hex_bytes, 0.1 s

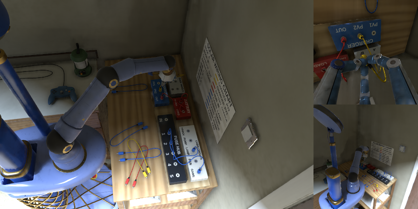R 105 1145 947, 5 94 34, 46 -32 83, 5, tips 0 -6 140, 12 3 143, -12 3 143. Base. Camera 2098, 3 83 56, 100 -4 0

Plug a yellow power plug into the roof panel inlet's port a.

7D391389A71B7FE760FFF800800800800800800800800800800800800
